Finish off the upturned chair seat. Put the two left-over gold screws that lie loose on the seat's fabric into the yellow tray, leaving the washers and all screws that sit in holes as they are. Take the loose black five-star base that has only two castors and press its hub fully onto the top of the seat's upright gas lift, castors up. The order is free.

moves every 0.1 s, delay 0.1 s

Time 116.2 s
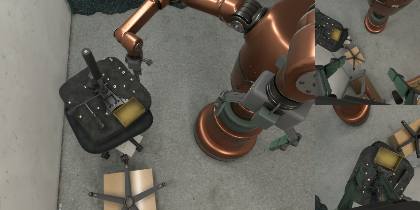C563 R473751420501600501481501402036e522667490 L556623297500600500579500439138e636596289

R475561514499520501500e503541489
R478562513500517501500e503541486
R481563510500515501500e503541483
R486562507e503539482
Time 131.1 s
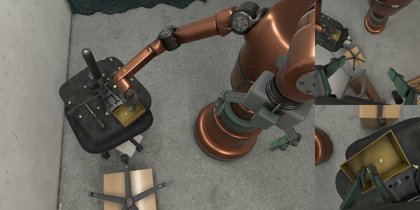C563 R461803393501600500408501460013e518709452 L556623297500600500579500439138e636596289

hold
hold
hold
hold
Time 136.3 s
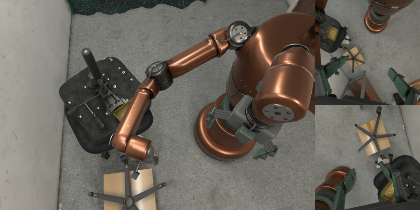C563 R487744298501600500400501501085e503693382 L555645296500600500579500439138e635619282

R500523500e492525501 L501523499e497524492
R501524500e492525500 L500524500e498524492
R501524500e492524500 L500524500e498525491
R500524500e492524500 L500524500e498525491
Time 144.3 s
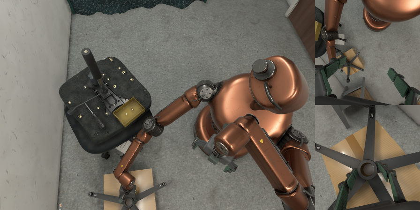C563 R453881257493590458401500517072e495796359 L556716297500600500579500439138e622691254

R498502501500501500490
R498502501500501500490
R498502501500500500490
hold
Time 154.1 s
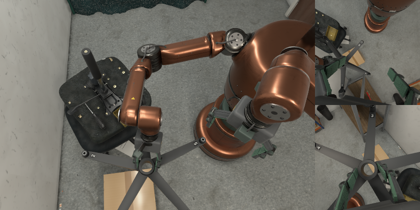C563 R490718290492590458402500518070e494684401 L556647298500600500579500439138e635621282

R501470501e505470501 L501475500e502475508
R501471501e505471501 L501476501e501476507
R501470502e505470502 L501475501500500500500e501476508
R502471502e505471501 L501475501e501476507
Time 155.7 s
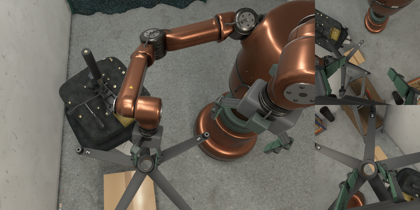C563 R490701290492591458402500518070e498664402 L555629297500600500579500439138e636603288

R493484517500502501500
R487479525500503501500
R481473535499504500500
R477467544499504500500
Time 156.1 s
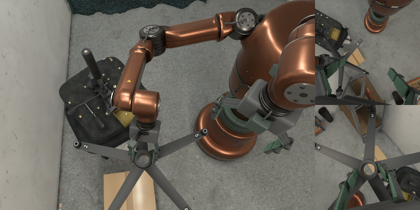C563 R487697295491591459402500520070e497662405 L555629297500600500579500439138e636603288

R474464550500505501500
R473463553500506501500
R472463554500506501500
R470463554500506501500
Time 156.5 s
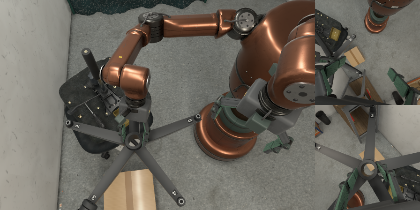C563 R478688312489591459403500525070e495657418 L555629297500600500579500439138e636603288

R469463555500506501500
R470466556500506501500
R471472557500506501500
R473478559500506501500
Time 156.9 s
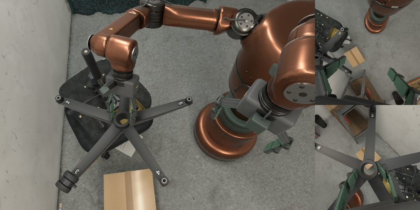C563 R467678330487590459405500531070e496651432 L555629297500600500579500439138e636603288

R472483559501507501500
R470486558501508501500
R469486558501508501500
R469487559500507501500
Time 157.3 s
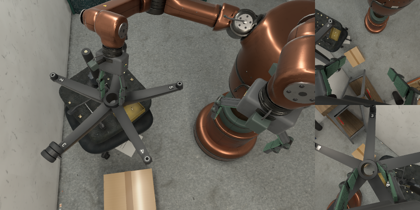C563 R457674349484591461407500538070e499647447 L555629297500600500579500439138e636603288

R469489561500507501500
R469491562501507501500
R469493562502508501500
R468494562502508502500
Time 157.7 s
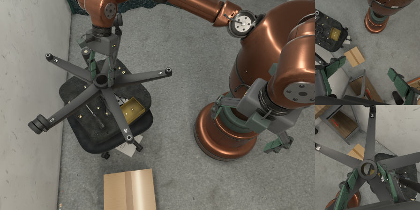C563 R445672369482590461410501544070e504641460 L555629297500600500579500439138e636603288

R467495563501508502500
R467495565501508502500
R467495566501508501500
R468496565502508501500
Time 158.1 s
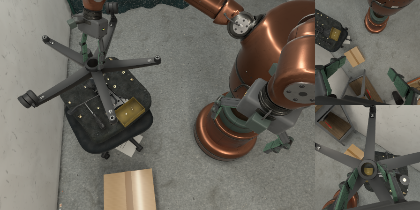C563 R433673390479590463414501551070e510635469 L555629297500600500579500439138e636603288

R468496563502508501500
R469495561502508502500
R472494557501507502500
R475494550501506502500
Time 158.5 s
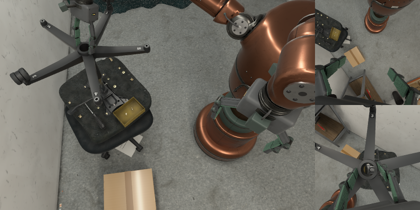C563 R421673411476591465418501557070e513632472 L555629297500600500579500439138e636603288

R481499538501505501500
R486505525501504501500
R493508513
R498507507
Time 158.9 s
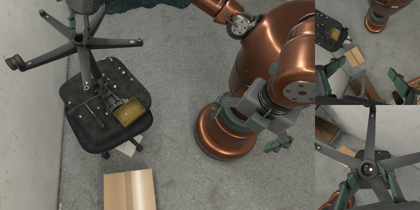C563 R414675422474591466421500561070e512634472 L555629297500600500579500439138e636603288

R502501503
hold
hold
hold
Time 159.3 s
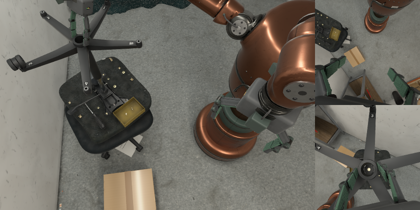C563 R413678424474591467421500562070e513634472 L555629297500600500579500439138e636603288

hold
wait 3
R504493500
hold
hold
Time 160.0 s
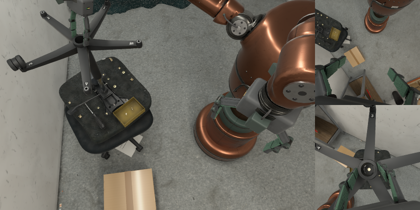C563 R413678424474591467421500562070e513634472 L555629297500600500579500439138e636603288

hold
hold
hold
R502497499
R503501499
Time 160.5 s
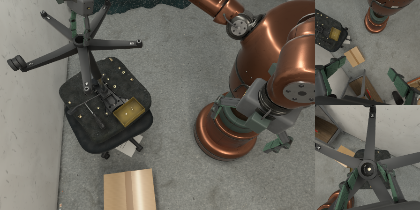C563 R413678424474591467421500562070e513633472 L555629297500600500579500439138e636603288

R503506499
R503508500
R503509501500500500500
R504509500
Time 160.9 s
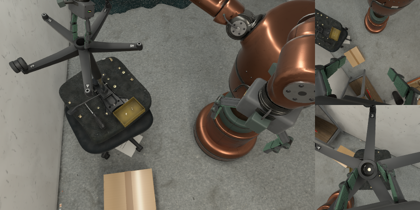C563 R413682424474591467421500562070e513633473 L555629297500600500579500439138e636603288

R504508501
R504505501
R503500500
hold
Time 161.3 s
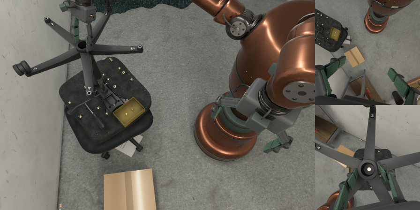C563 R414687424474591467421500562070e514633473 L555629297500600500579500439138e636603288

hold
hold
R503500500
R502506500
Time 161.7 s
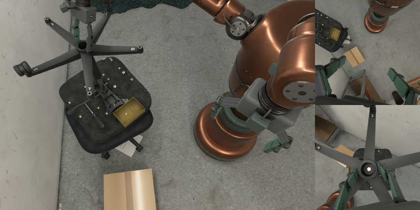C563 R414687424474591467421500562070e514633473 L555629297500600500579500439138e636603288

R503511501
R503512502
R503512501
R503511501
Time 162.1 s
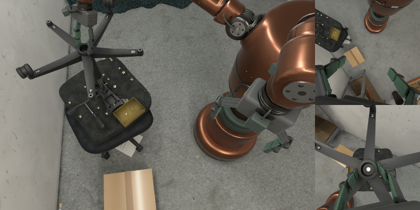C563 R414693424474591467421500562070e514633474 L555629297500600500579500439138e636603288

R503511500
R502511500
R502510499
R502515498
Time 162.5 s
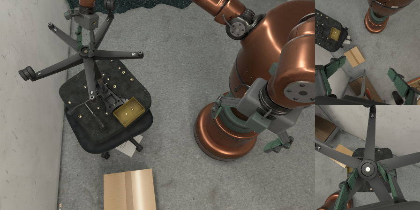C563 R414697424473590466421500562070e514633474 L556629297500600500579500439138e636603288

R501521498
R501526498
R501527498
hold
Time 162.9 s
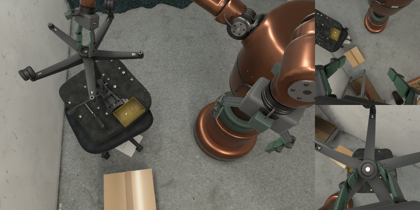C563 R414697424472590465421500562071e514634474 L557629297500600500579500439138e636603288

hold
R501527499
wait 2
R500530498
R500533497
R499536496
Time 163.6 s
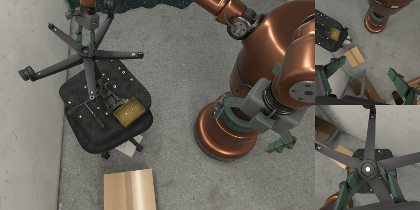C563 R414697424472590465421500562071e514634474 L557629297500600500579500439138e636603288

R499539496
hold
hold
hold
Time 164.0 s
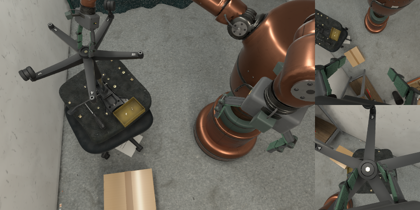C563 R414697424472589465421499562071e514635474 L557629297499600500579500439138e636603288

R499538497
hold
hold
R496501500500500500500 L494502499
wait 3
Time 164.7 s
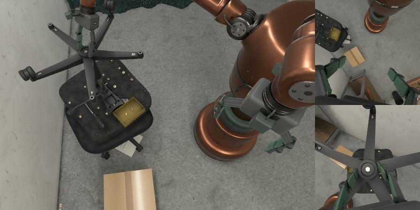C563 R413697424472590465421500562071e514633474 L556629297500600500579500439138e636603288

R497501498
L500501499
R497499499 L499501499
R497496500
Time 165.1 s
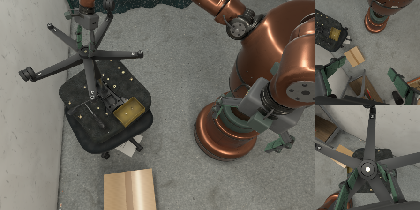C563 R413697424473590465421500561071e514634474 L556629297500600500579500439138e636603288

R498492499
R498489500
R498488500
R498487500
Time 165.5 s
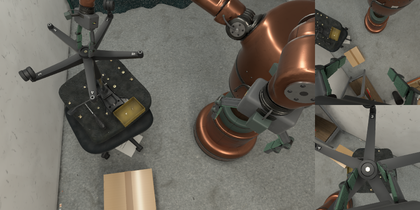C563 R413697424473590465421500561070e514633474 L555629297500600500579500439138e636603288

hold
hold
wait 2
R497497499499501501524
R496502498
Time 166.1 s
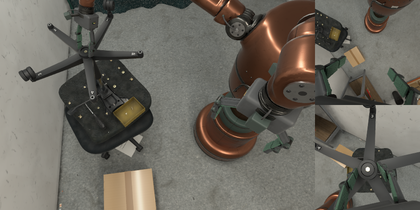C563 R413697424474590466421500561070e514633474 L555629297500600500579500439138e636603288

R496503498
R499508500
R500500500
R501487500
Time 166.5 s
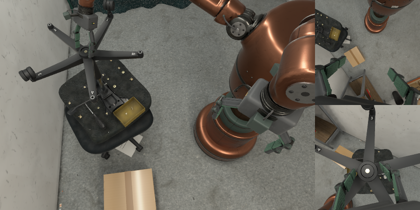C563 R412697423472590465421500561086e513635474 L556629297500600500579500439138e636603288

R502469499
R501455499
R500445500
R500444503
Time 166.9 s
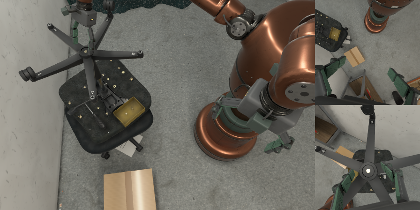C563 R412689423472589465421500562095e513634473 L556629297500600500579500439138e636603288

R501453503
R502465502
R502481501
R501491500
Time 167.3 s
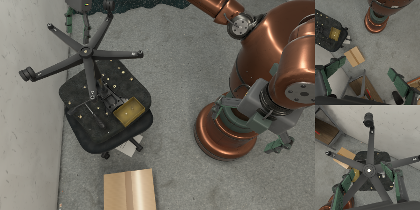C563 R412673424472589465421500562095e512635471 L556629297500600500579500439138e636603288

hold
hold
hold
hold
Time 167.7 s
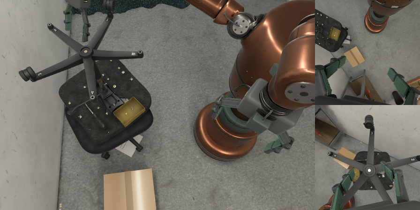C563 R412671424473590465421500562095e511635470 L556629297500600500579500439138e636603288

hold
hold
R499501500
R499502500
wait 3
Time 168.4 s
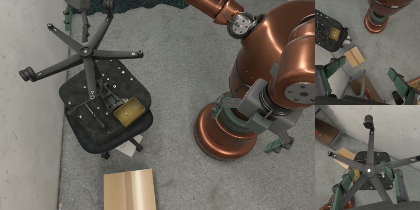C563 R412671424473590465421500562095e511636470 L556629297500600500579500439138e636603288

R501499500
hold
hold
hold
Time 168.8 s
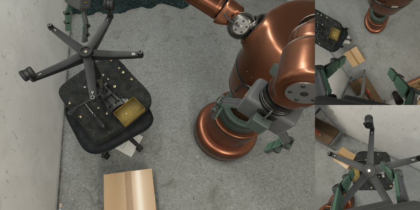C563 R412671424472590465421500562095e511636470 L556629297500600500579500439138e636603288

hold
hold
hold
hold
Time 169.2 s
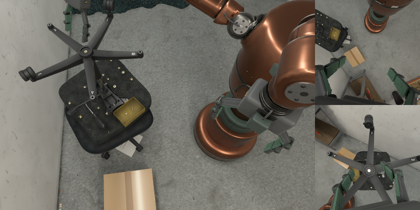C563 R412671424473590465421500562095e511636470 L556629297500600500579500439138e636603288

done
